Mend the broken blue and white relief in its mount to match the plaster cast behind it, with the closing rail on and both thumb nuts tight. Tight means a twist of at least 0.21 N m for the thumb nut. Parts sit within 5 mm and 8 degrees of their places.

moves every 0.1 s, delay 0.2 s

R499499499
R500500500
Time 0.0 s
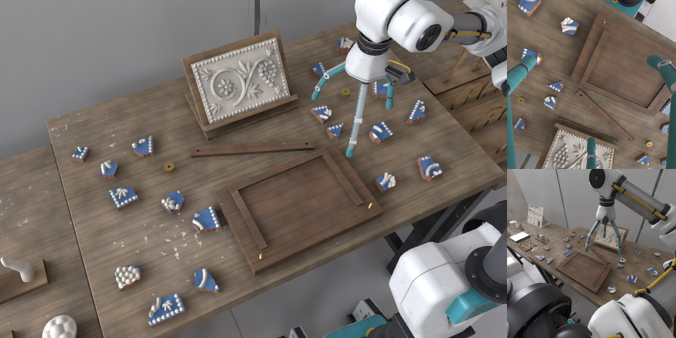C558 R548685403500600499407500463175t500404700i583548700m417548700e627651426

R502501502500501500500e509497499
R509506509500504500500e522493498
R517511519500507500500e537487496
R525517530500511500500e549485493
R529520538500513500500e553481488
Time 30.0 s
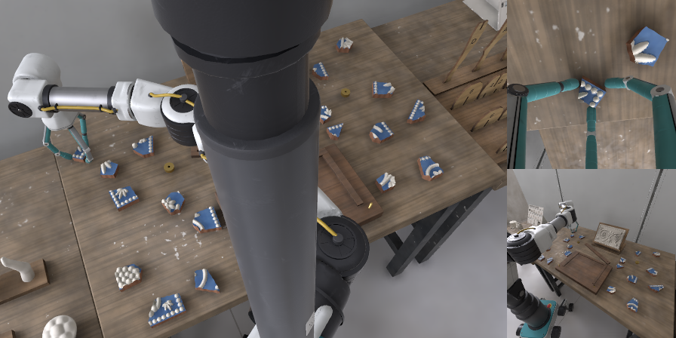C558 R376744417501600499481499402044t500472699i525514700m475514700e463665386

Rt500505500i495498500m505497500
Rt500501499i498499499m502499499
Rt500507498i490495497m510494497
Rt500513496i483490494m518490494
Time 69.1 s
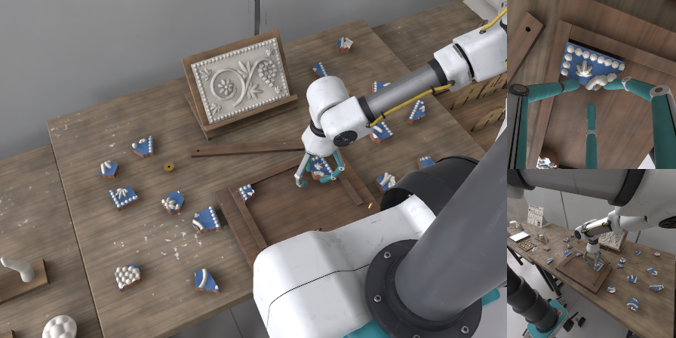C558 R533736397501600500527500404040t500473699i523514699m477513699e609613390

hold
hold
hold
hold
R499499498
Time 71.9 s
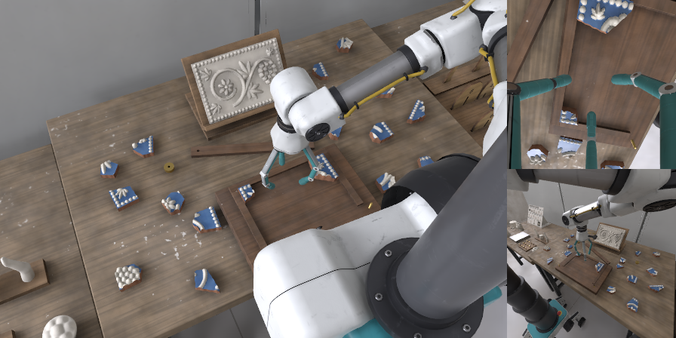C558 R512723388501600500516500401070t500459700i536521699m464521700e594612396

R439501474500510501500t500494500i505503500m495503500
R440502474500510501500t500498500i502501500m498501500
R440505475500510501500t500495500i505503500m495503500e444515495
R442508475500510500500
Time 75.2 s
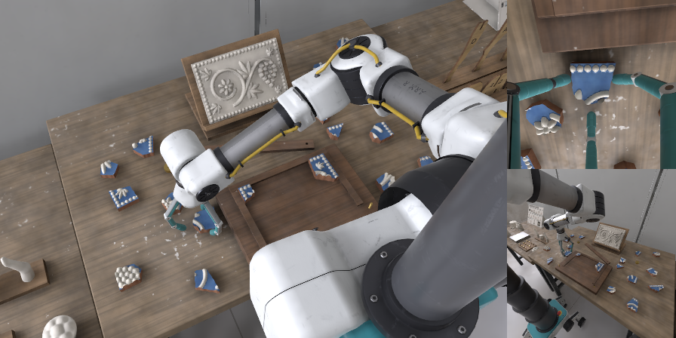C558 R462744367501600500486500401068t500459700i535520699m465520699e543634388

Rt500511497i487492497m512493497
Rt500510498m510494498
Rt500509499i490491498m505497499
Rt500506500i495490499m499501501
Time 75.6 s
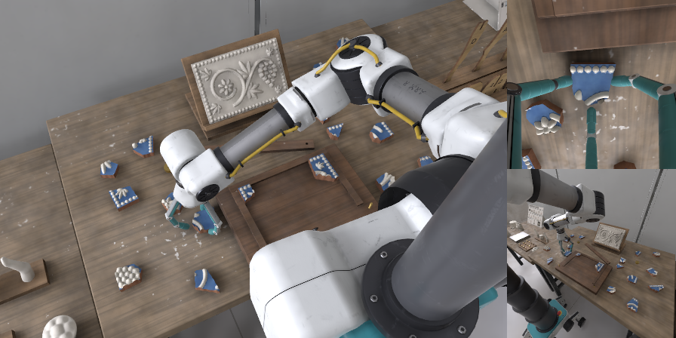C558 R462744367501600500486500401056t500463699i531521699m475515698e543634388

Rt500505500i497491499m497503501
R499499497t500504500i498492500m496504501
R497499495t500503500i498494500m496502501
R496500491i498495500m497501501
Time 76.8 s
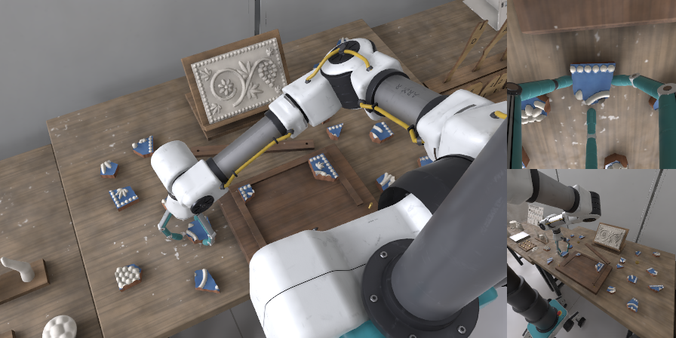C558 R458744359501600500486500401061t500462699i533520700m470517699e538635386

Rt500502500i498498500
Rt500501500i499499500m499500500
Rt500499500i501500500
Rt500499500i501501500m499501501
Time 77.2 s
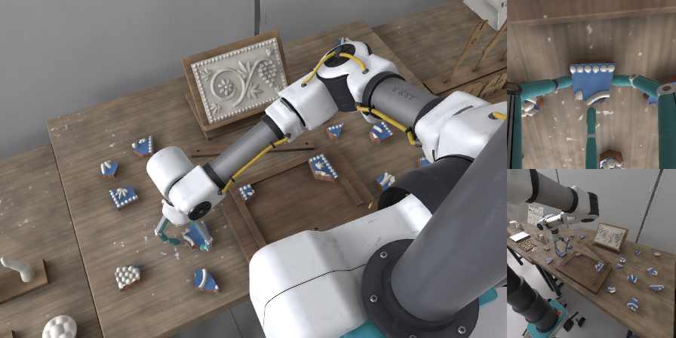C558 R457744357501600500486500401061t500462700i533520700m471516699e537636385

Rt500498500i502501500m498501501
Rt500498500i502501500m497502500
Rt500494500i505503500m494504500
Rt500490500i509505500m489507500
Rt500489500i510505500m488507500
Ri506503500m491505500
hold
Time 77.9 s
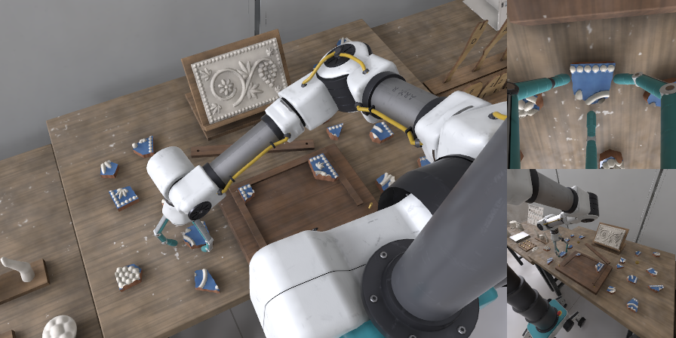C558 R457744357501600500486500401076t500455700i539524700m464521700e537636385

hold
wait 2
R500499499500501500500t500496500i504502500m496502500
R501499499501503500500
R503499500501507500500m497502500
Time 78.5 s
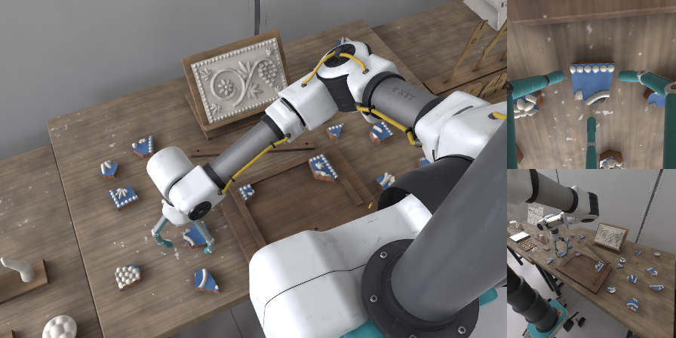C558 R457744357501600500486500401091t500448700i545526700m455526700e537636385

R504500501500511500500
R505500503500515500500
R506500503500519500500
R506499503500521500500
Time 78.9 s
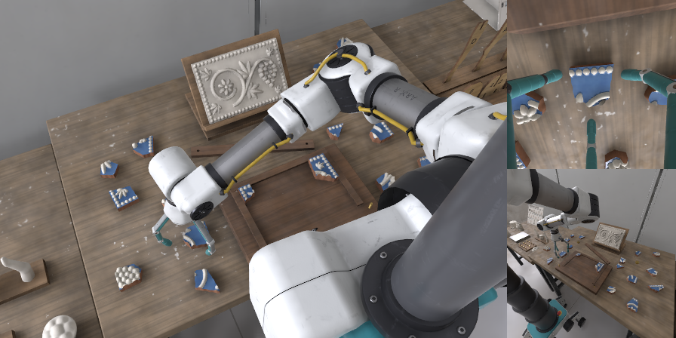C558 R458744357500600500478500403099t500444700i549528700m452528700e538637385

R505498502500523500500t500502500i499499500m501499500
R504499501500523500500t500504500i495497500m506497500
R503499500500523500500t500502500i499499500m502499500
R501499500500521500500t500501500i499499500m502499500
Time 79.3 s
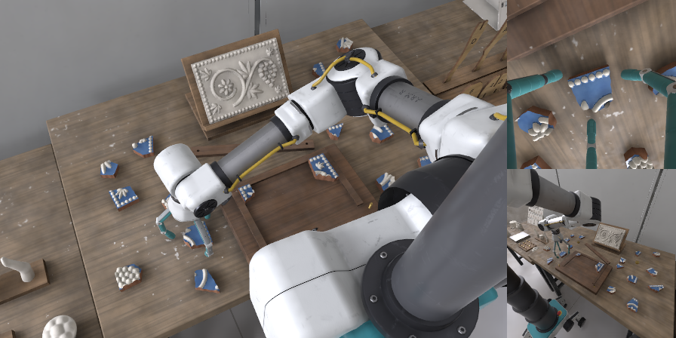C558 R460744359500600500454500411098t500445700i548528700m452528700e542639386

R500499499500519500500t500507499i493496499m507496499
R500499499500515500500t500502500i498499500m502499500
R500499499500511499500t500503500i496498500m504497500
Rt500499500i501501500m498501500
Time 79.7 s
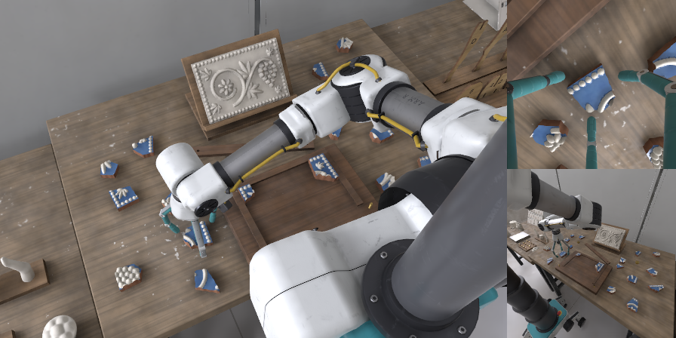C558 R461744359500600499433500426085t500451699i543525699m458524699e544642385

R499499499501503500500
Rm498501500
hold
R500500499500500500500
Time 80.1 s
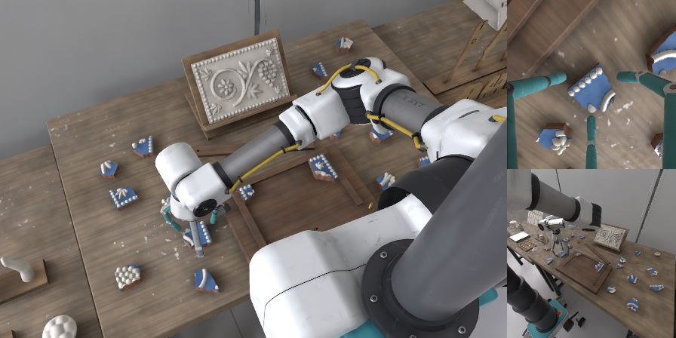C558 R461744359500600500428500431086t500451699i543525700m458524699e544643384

Rt500503500i498498500m503499500
Rt500505500i496497500m504498500
Rt500505500m504498500
Rt500505500i496498500m504497500
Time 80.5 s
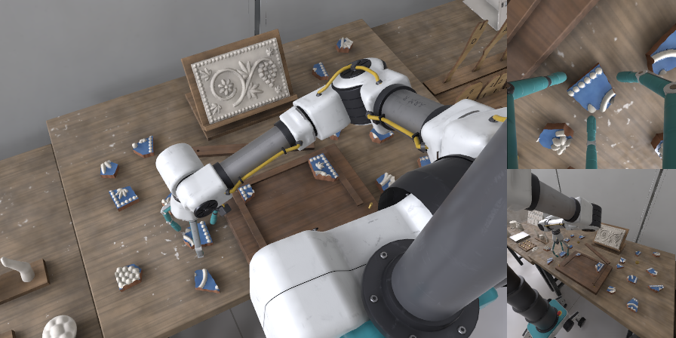C558 R461744359500600500428500431083t500452699i542524700m458524699e545643384

Rt500505500i496498500m504497500
Rt500505500i496498500m504497500
Rt500505500i496498500m504498500
Rt500505500i496498500m504498500
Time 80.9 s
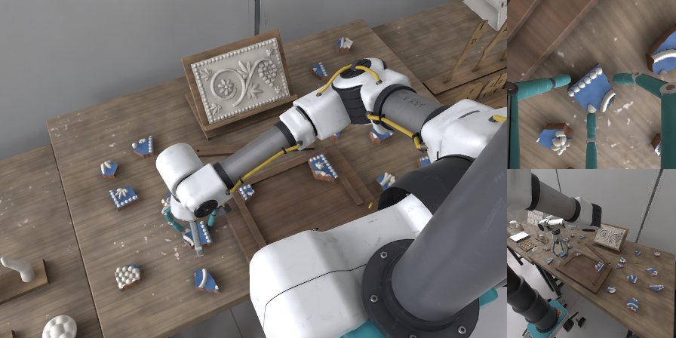C558 R461744359500600500428500431071t500459699i537521700m463521699e545643384

Rt500504500i496498500m504498500
Rt500504500i496497500m504498500
Rt500504500i496497500m504498500
Rt500504500i495497500m504498500
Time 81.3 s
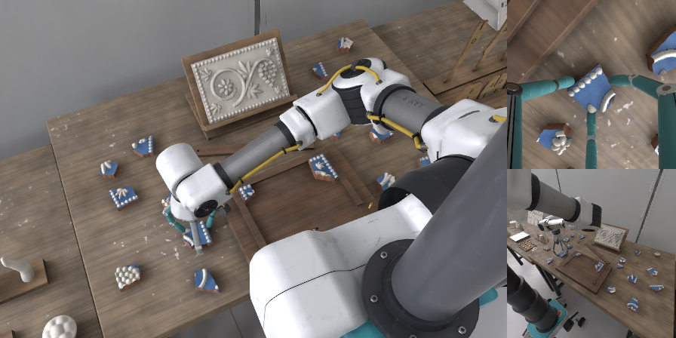C558 R461744359500600500428500431060t500464699i532519700m468518699e545643384

Rt500499500i500500499m504498500
Rt500505499i492496498m507496498
Rt500512497i484491496m515491496
Rt500518496i477487494m521488494
hold
Ri479488494
Rm521487494
hold
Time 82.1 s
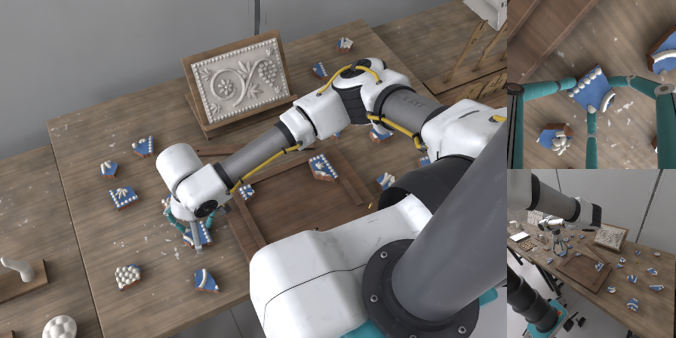C558 R461744359500600500428500431054t500468699i530517699m471517699e545643384

R500498499
R500494499e499494503
R500487499
R505473502500498500500
R511461505500495500500
R518458508500491500500
R522465510500487499500
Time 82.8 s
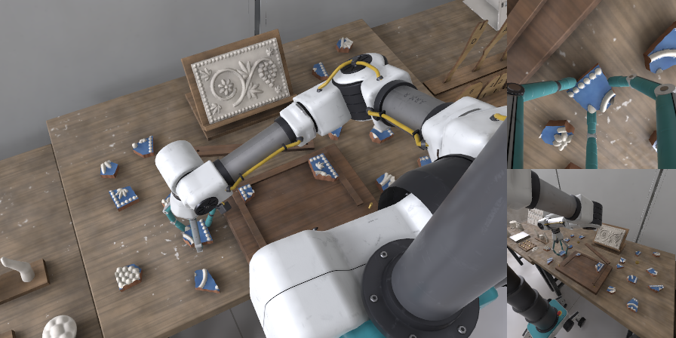C558 R461740359500600500428500431054t500468699i529517699m471517699e545641385

R525478510500483499500
R526489512500480499500
R527495511500479499500
R527497512500478499500
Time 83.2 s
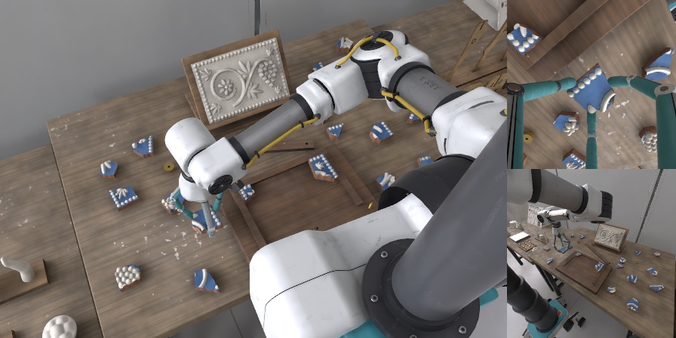C558 R468728363500600500438500421054t500468699i529517699m471517699e552633391

R527496512500478500500
R527496513500478500500
R527497512500478500500
R527497512500478499500e525483506
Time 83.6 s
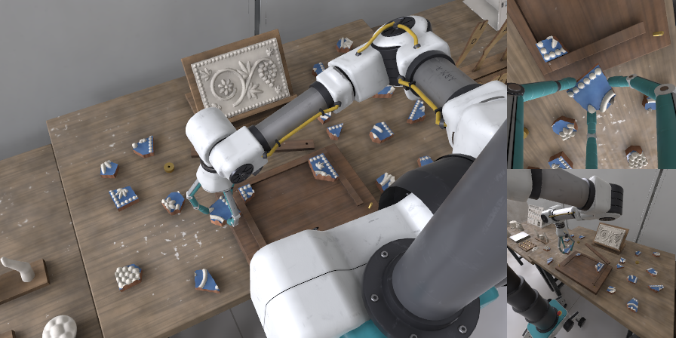C558 R478727368501600500460500408054t500468699i529517699m471517699e561628394

R527498511500478499500
R527497512500478499500
R527497512500478500500
R526497512500478500500
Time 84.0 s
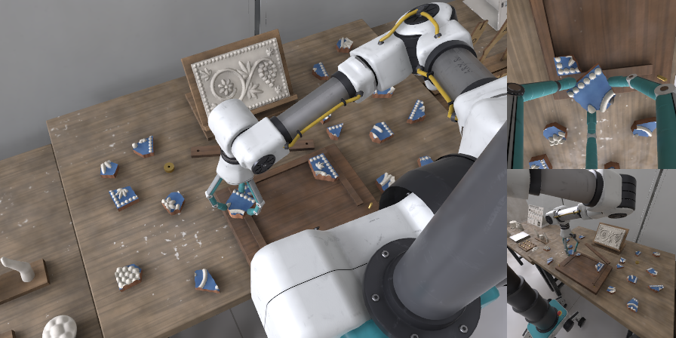C558 R487726372501600500486500401054t500468699i529517699m471517699e570623397

R526498512500478500500m520486494
R526498511500478500500
R527497512500479500500
R528496511500478500500
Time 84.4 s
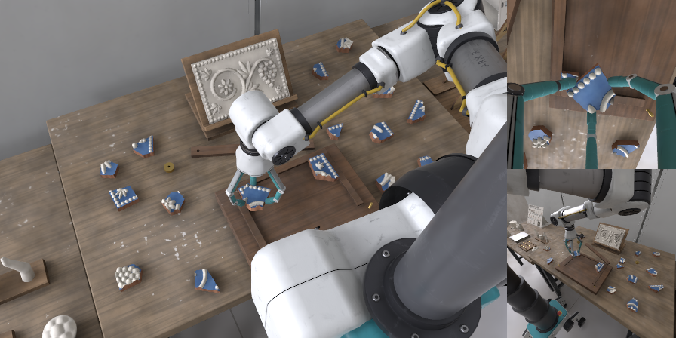C558 R497726377501600500513500401054t500468699i529517699m471517699e579618397

R527496511500478499500
R527496512500478499500
R527497513500478499500e525484497
R529499513500479500500
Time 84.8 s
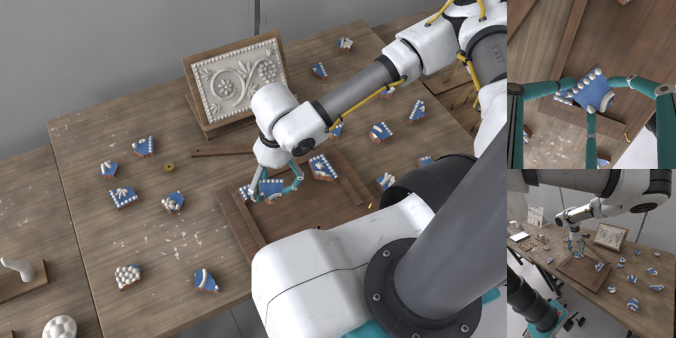C558 R506725382500600500538500408054t500467699i529517699m471516699e588614397

R531504514500479500500
R533508514500480500500
R527508512500485500500
R518506508500490500500
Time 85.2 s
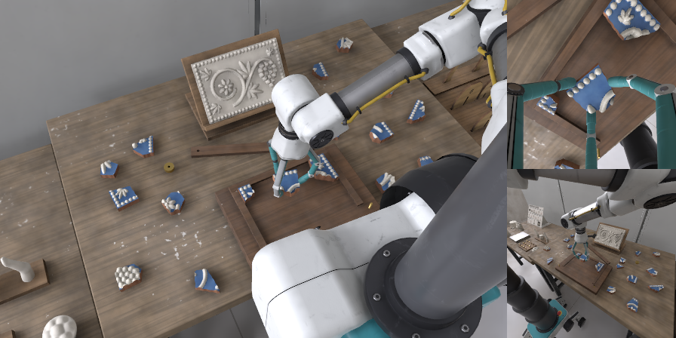C558 R516725387500600500561500421054t500467699i529517699m471516699e596609396

R508502504
hold
Ri481487495
hold
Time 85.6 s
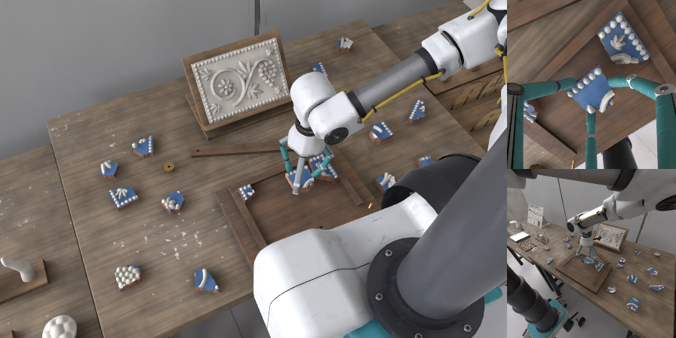C558 R524728391500600500572500430054t500467699i529517699m471516699e602608394

hold
R498506498
R498513497501499500500
R498517497
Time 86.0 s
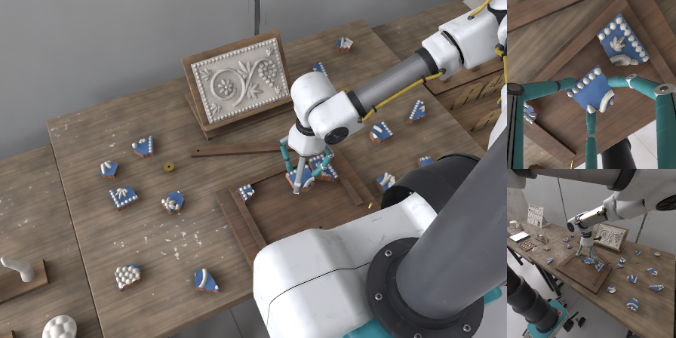C558 R524728391500600500572500430054t500467699i529517699m471516699e602608394

R500515498
R500512499e503513497
R500510499
R499506499e504512496
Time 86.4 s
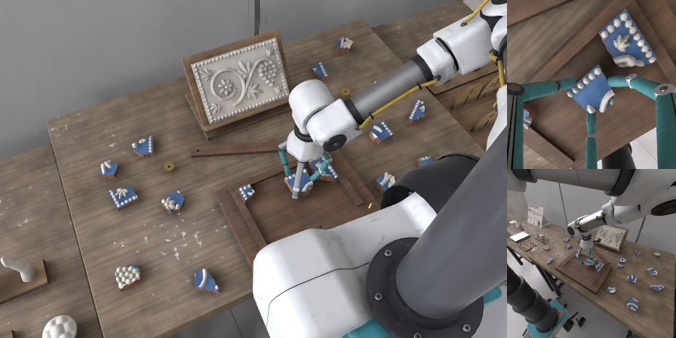C558 R524733391500600501572500431054t500467699i529516699m471516699e601611394

R499504499
hold
Rt500512498i485491497m516490496
Rt500504499i495497499m505496499
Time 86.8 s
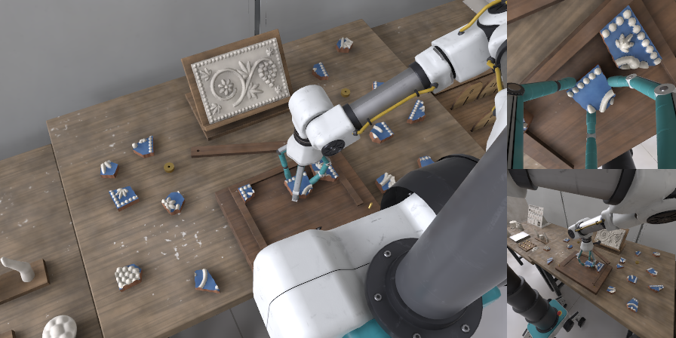C558 R524736391500600501572500431054t500467699i529516699m471516699e601615393

Rt500499500i501500500m499500500
Rt500499500i501501500m499501500
Rt500498500i501501500m498501500
Rt500498500i502501500m498501500
Rt500497500i503501500m497501500
Ri502501500
Rt500498500i501501500m498501500
hold
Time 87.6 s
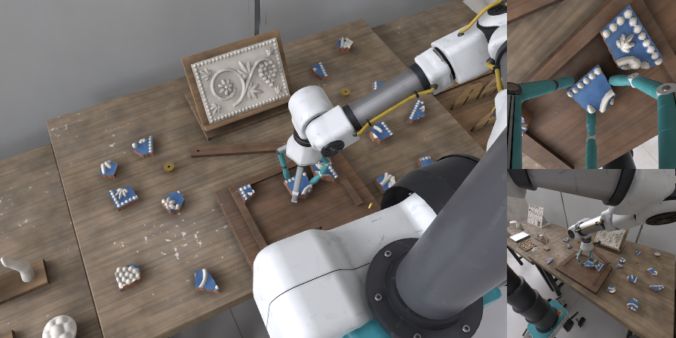C558 R524737391500600501572500431062t500463699i533518699m467518699e601616393

hold
Rt500499500
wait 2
R499496499
R499491498
R500485498i501501500
R501482498
R501483499
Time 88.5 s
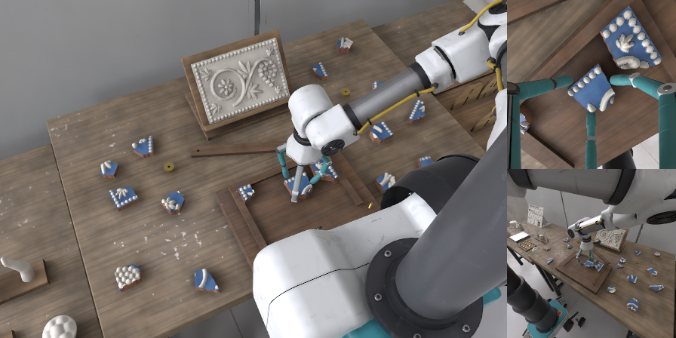C558 R523735391500600501573501431065t500461699i533519699m466519699e601615393

R499486497t500502500i498499500m502499500
R498491490500499500500t500503500i496498500m504498500
R497495482500498500500t500508499i490494498m510494498
R497497477500497500500t500503500i497498500m503499500
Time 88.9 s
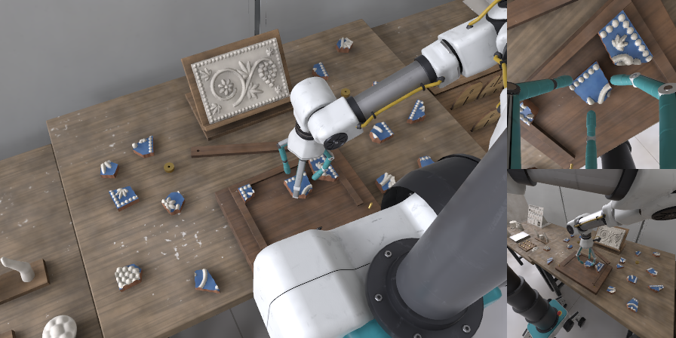C558 R524730390500600501572501431063t500462699i533519699m467519699e603612393

R497498475t500504500i495497500m505498500
R497498475500497499500t500500501i501500501m499501501
R497500476t500503500i496498500m504497500
R497505482500498500500t500509498i488493497m512493497
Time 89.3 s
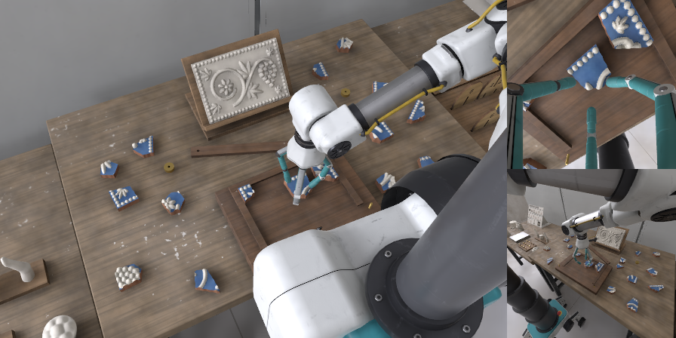C558 R523729383500600501574501433050t500467699i527515699m473516699e603613393

R498510490t500500501i501501501m499501501
R500514496
R500515499
R499513499t500499500
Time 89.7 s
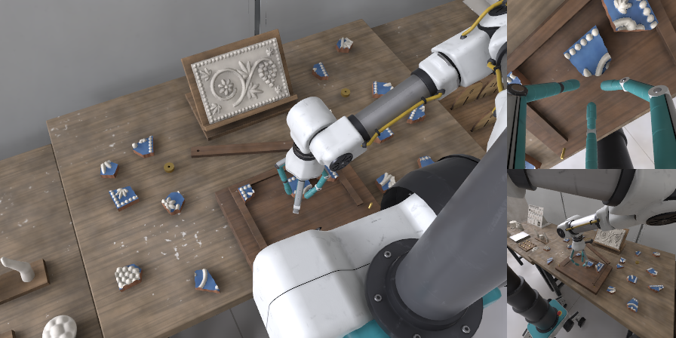C558 R522731378500600501576500435040t500471699i522513699m478513699e602616393

R499510499
R499506501
R500503504
R500501506
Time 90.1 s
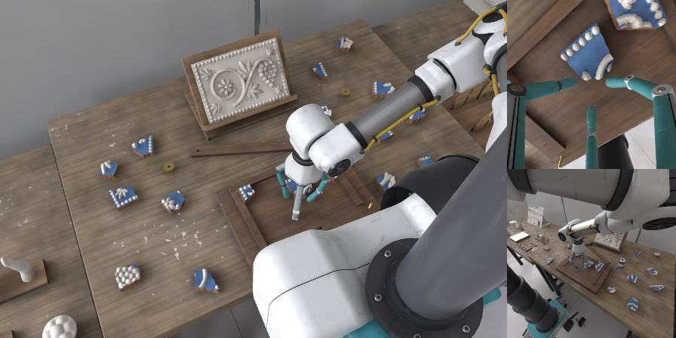C558 R522736378500600501576500435050t500468700i527516700m473516700e601618393

R501500508
R502499509
R503499510
R502499510
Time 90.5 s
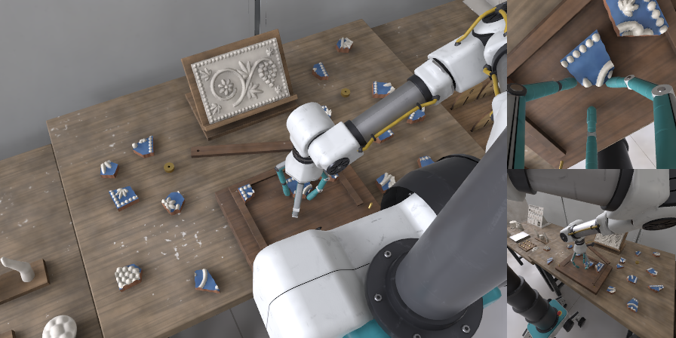C558 R523737380500600501576500435050t500468700i527516700m473516700e601619392

R502499511
R502499511
R502499510
R502499509
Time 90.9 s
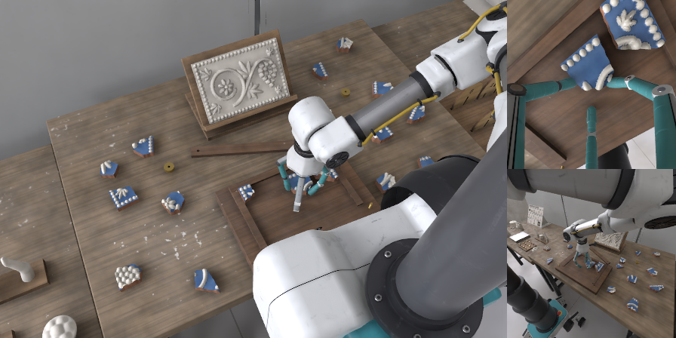C558 R524737384500600501576500435050t500468700i527516700m473516700e602617392

R502499509
R501499508
R501499507i501499500
Ri501499499
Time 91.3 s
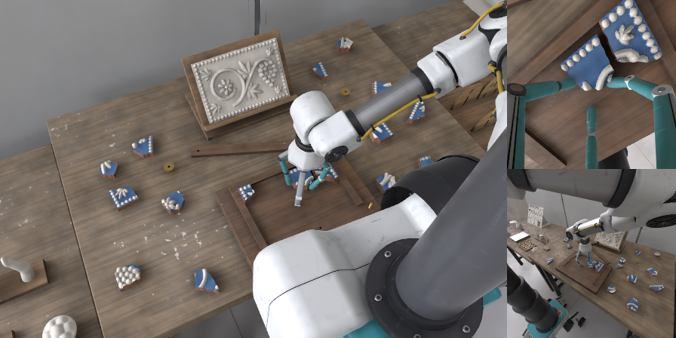C558 R524737388500600501576500435050t500468700i527516700m473516700e602616392

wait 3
R500499500
Ri500499500
R501499501
R502498501
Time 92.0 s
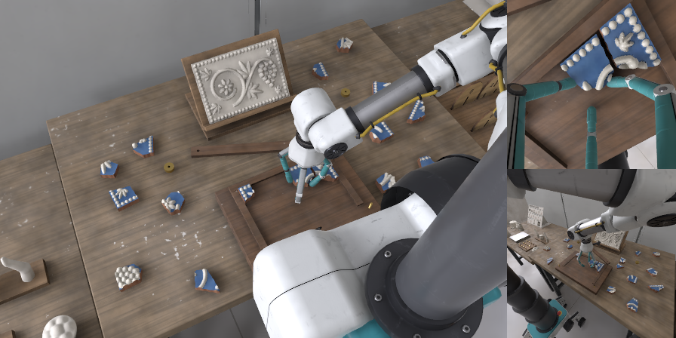C558 R525737390500600501576501435050t500468700i528516699m473516700e603616392

R502498501500501500500
hold
R500499499
Ri499500501
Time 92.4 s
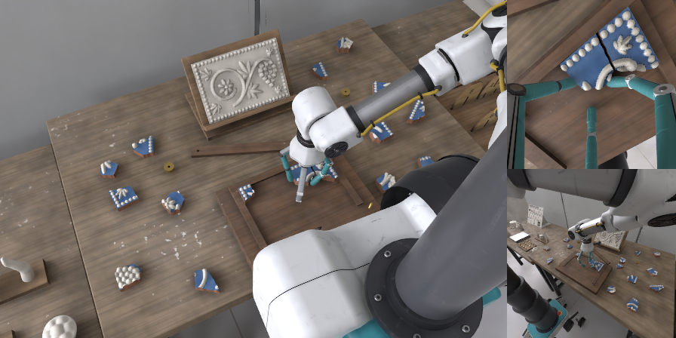C558 R525737390500600501576500435050t500468700i528516699m473516700e603616392

hold
Ri499500500
R499499497
R499498496
R498495495t500500499
R498491495
R499484496t500499500
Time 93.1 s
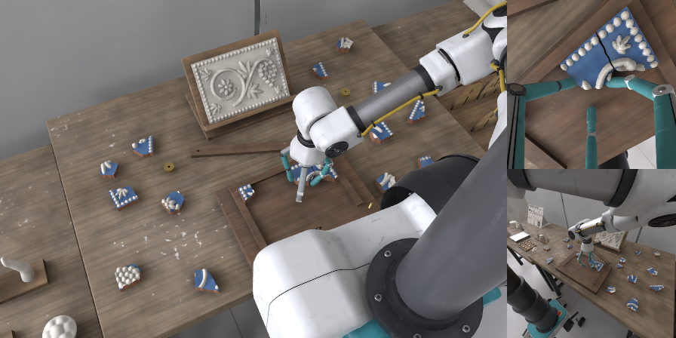C558 R525737390500600501575500434050t500468700i527516699m473516700e603616392

R499478496t500497501i503502500m497501500e505486501
R500474497t500495501i505503500m495502500
R499472497t500498500i503501500m497501500
R499474498t500494500i506503500m494503500
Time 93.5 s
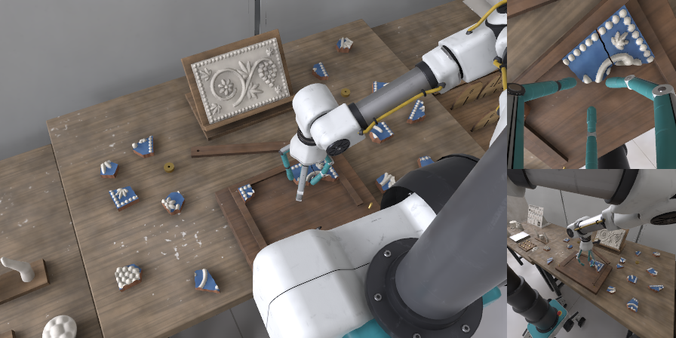C558 R525732389500600501575501434051t500467699i528516699m473516700e604614392

R498478498t500494500i505503500m495503500
R499486499t500495500
hold
hold
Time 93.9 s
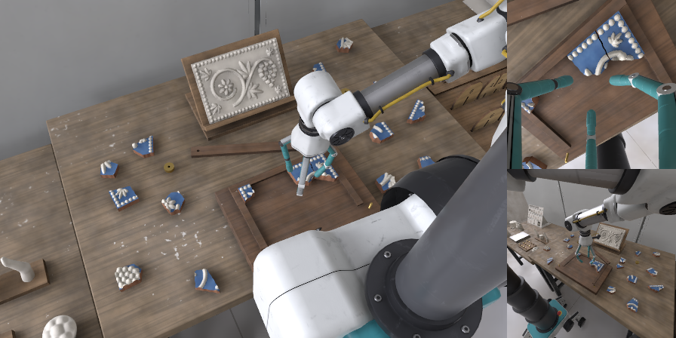C558 R525724389500600501575501434065t500460700i534519699m466519700e606608393

hold
R501499501500501499500
R505499503500503499500
R513499509500508500500
R522499516500514500500t500499500i501500500m499501500
